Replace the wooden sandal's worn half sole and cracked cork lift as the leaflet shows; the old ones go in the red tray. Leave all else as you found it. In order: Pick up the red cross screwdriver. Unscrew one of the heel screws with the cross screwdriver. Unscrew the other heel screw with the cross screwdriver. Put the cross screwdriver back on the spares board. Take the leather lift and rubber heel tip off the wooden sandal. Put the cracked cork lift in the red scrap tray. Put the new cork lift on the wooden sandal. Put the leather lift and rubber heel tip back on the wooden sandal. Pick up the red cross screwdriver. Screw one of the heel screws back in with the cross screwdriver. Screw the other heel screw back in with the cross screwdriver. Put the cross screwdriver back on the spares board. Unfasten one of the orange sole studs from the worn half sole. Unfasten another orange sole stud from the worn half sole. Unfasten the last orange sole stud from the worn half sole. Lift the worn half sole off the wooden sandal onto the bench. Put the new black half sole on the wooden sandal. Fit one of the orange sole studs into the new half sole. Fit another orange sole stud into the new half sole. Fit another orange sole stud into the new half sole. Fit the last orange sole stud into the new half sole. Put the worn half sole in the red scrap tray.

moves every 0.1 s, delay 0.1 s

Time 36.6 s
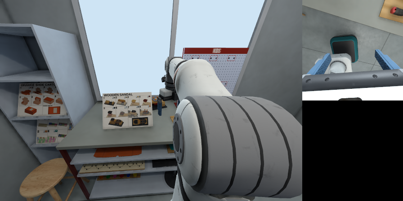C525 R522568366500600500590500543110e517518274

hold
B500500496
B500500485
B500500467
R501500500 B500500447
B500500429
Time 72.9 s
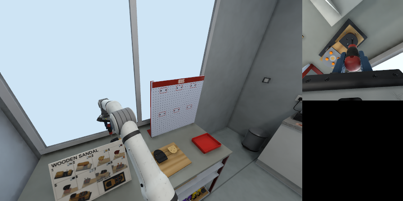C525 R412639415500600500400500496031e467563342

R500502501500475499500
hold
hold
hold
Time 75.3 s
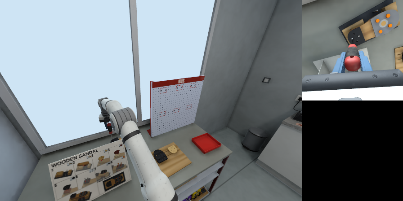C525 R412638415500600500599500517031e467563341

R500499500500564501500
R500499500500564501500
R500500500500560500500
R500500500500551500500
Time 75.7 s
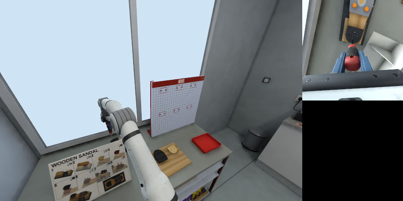C525 R412638415500600500575500434031e467563341

R500500499500532500500
hold
hold
R500499500
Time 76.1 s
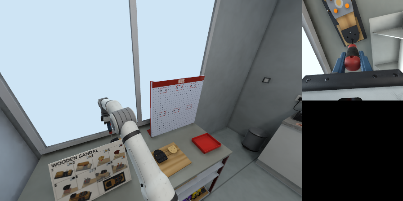C525 R412638415500600500535500406031e467563341

R500499500500500500500
R500501500
R500504500
R500506500
R501505500
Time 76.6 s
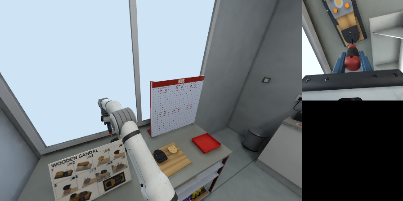C525 R412639415500600500535500406031e467563342

R501504500500489500500
R501502500500469500500
R500502500500451499500
R500502500500441499500
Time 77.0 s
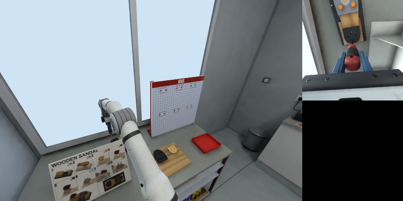C525 R412639415499600500559500419031e467563342

R501502500500436499500
R501502500500435500500
R501502500500435499500
R501502500501435499500
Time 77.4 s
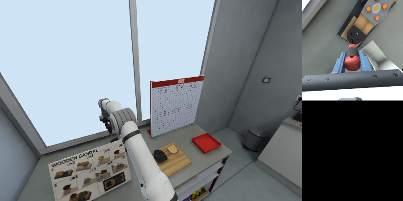C525 R412639415500600499600500492031e467563342

R501502500501435499500
R501502500500435499500
R500502501500435499500
R500502500501435499500
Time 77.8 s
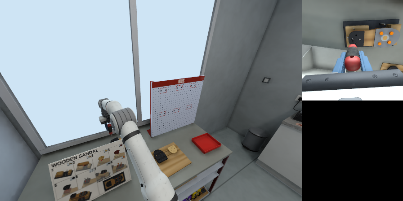C525 R412639415500600500568500573031e467563342

R501502500501435499500
R501502500501435499500
R501502501500435499500
R500502500501435499500
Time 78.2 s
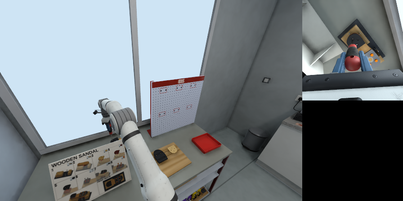C525 R412639415500600500485500599031e467563342

R500502500501435499500
R500502500501434499500
R501502501500434499500
R501502501500435500500
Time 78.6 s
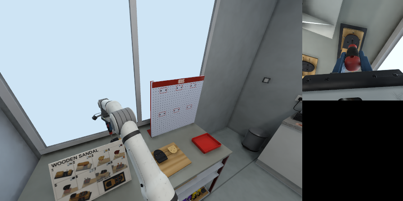C525 R412639415500600500413500550031e467563342

R501502500501438500500
R500502500501441499500
R500500500501456499500
R500495501
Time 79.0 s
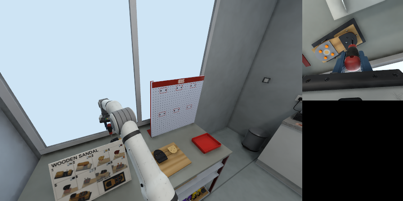C525 R412639415500600500405500469031e467563342

R501493500500507500500
R501493500500531500500
R500497499500548500500
R500499500500558500500
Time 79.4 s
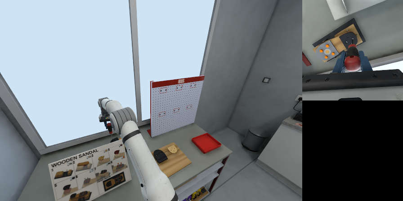C525 R412637415500600500401500486031e467563341

R500500500500563500500
R500499500500564500500
R500499500500564500500
R500499500500564500500
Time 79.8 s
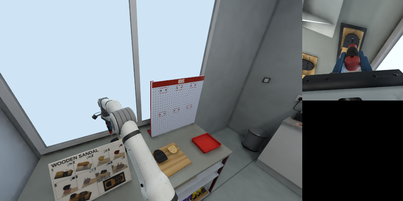C525 R412637415500600500425500566031e467563341

R500500499500565500500
R500500499500565500500
R500500499500564500500
R500499500500564500500
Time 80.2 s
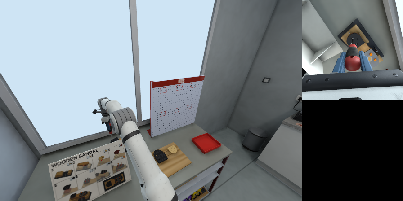C525 R412638415501600500506500600031e467563341

R500499500500564500500
R500500500500565500500
R501500500500565501500
R501500500500564501500
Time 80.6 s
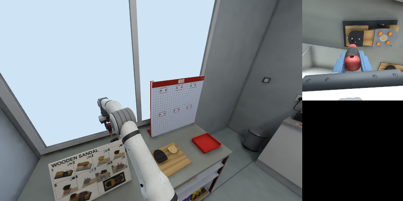C525 R412638415501600500582499558031e466563341

R501499499500564501500
R500499499500564500500
R500499500500565500500
R500499500500565500500
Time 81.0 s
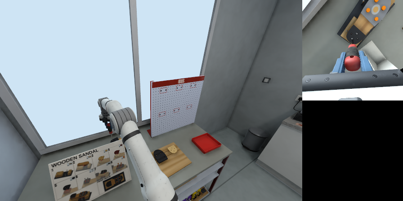C525 R412637415500600500596499473031e467563341

R500500500500562501500
R500500500500556501500
R500501500500542500500
R500503500500522500500
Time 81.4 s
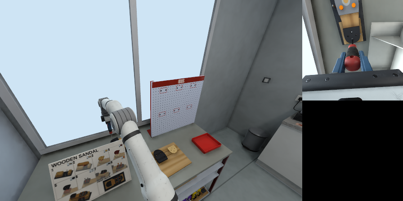C525 R412638415500600500545500411031e467563341

R500505499
R500505499
R500504500500489500500
R500502500500469499500
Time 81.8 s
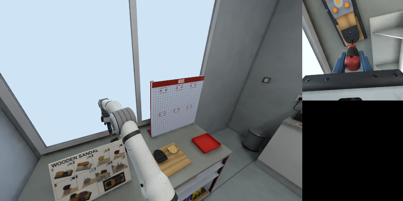C525 R412639415499600500536500407031e467563342

R500502500500450499500
R501502500500440499500
R501502500500436500500
R501502500500435499500
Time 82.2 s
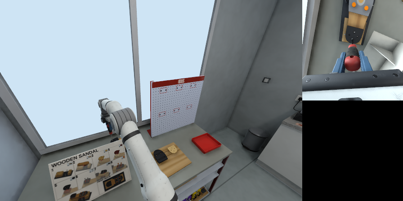C525 R412639415500600500587500450031e467563342

R500502500500435499500
R500502500500435499500
R501502500500435499500
R501502500500434499500
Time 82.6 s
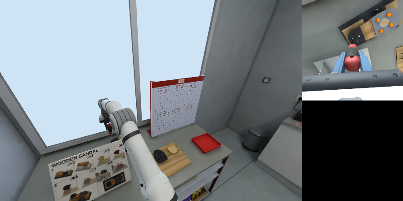C525 R412639415500600500593500536031e466564342

R501502500501434499500
R501502500501435499500
R501502500500435499500
R500502501500435499500
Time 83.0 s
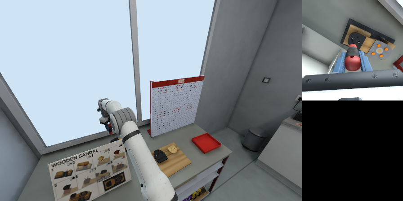C525 R412639415500600500530500595031e467563342

R500502500500434499500
R501502500501434499500
R501502500501435499500
R501502500501435499500
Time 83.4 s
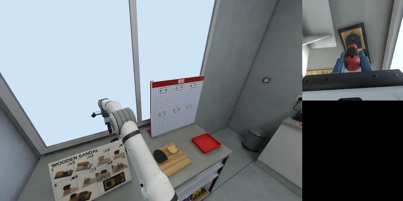C525 R412639415500600500443500582031e467563342

R501502501500435499500
R500502500500434499500
R500502500500437499500
R501502500501441500500
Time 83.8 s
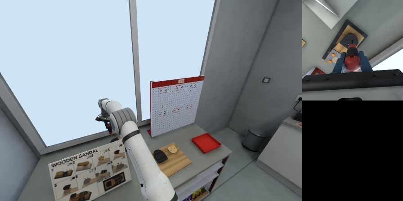C525 R412639415500600500400500507031e467563342

R501502500501455500500
R501502500500476500500
R500502501500492499500
hold
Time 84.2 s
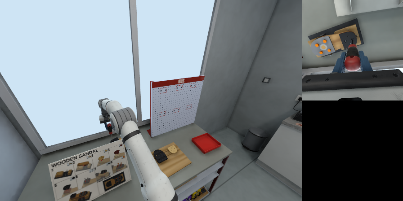C525 R412639415499600500409499458031e467563341

hold
R500498500501502500500
R500493500501507499500
R500493500500523499500
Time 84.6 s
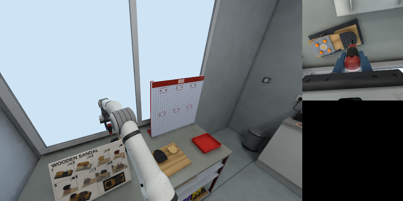C525 R412639415500600500409500460031e467563341

R500495500500540500500
R500499500500554501500
R501499500500561500500
R501500499500564500500
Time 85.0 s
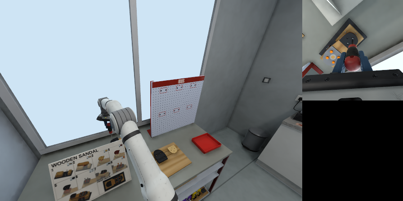C525 R412637415500600500401500517031e467563341

R500500500500564500500
R500500500500564500500
R500499500500564500500
R500499499500564500500
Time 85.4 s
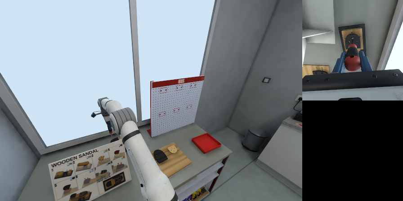C525 R412637415501600500451500587031e467563341

R500499499500565500500
R500499499500565500500
R500500500500564500500
R500500500500564500500
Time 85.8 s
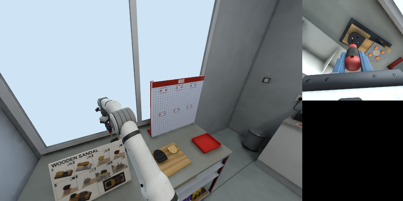C525 R412637415501600500538500592031e467563341

R500500500500565501500
R501499499500565501500
R501499499500564500500
R500499500500564500500
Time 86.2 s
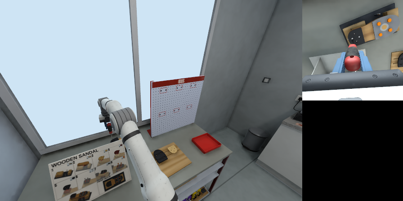C525 R412637415500600500596500528031e467563341

R499500500500564500500
R500500500500565501500
R501499500500564501500
R501499500500559500500
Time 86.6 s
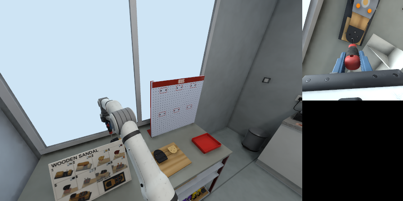C525 R412637415500600500582500442031e467563342

R500500500500551500500
R499503500500532500500
R500505499
R500506499500502500500
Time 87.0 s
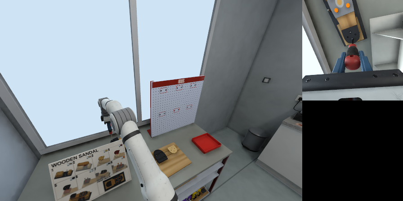C525 R412638415500600500536500407031e467563342

R501505499500497500500
R500505500500479499500
R500506500500459499500
R500505500500444499500
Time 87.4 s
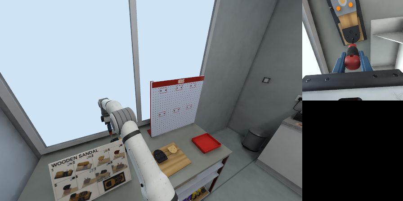C525 R412638415499600500551501414031e467563342

R501505500500438499500
R501505501500435499500
R501506501500434499500
R501506501500434499500
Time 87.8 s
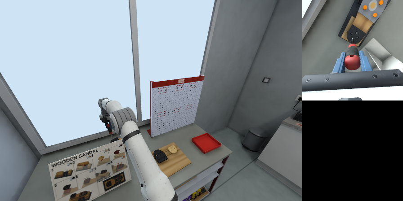C525 R412638415499600500598501481031e467563342

R501505500500435499500
R500505500501435499500
R500505500501435499500
R500505501501434499500
